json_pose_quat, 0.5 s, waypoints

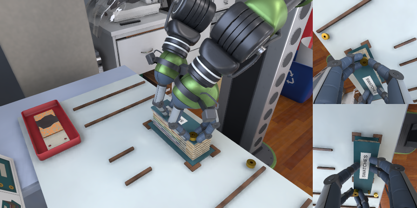R 462 117 98, 0 0 -100, -98 -18 0, 20, tips 0 -19 146, 12 18 147, -12 17 146. L 483 222 94, -2 2 -100, 85 -52 -3, 10, tips 0 14 145, 12 -13 146, -12 -12 146. Base. Camera 749 465 446, -46 -66 -60, -81 59 -3
{"right": {"position": [0.462, 0.117, 0.098], "rotation": [0.001, -0.768, 0.641, -0.001], "gripper": 0.020, "thumb": [0.000, -0.019, 0.146], "index": [0.012, 0.018, 0.147], "middle": [-0.012, 0.017, 0.146]}, "left": {"position": [0.483, 0.222, 0.094], "rotation": [0.013, -0.871, -0.491, 0.005], "gripper": 0.010, "thumb": [0.000, 0.014, 0.145], "index": [0.012, -0.013, 0.146], "middle": [-0.012, -0.012, 0.146]}, "base": [0.000, 0.000, 0.000]}

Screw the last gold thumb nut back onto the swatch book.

{"right": {"index": [0.012, 0.018, 0.146], "middle": [-0.012, 0.017, 0.147]}, "left": {"position": [0.484, 0.221, 0.094], "rotation": [0.010, -0.817, -0.576, 0.004], "gripper": 0.008, "thumb": [0.000, 0.013, 0.144], "index": [0.012, -0.013, 0.145], "middle": [-0.012, -0.011, 0.146]}}
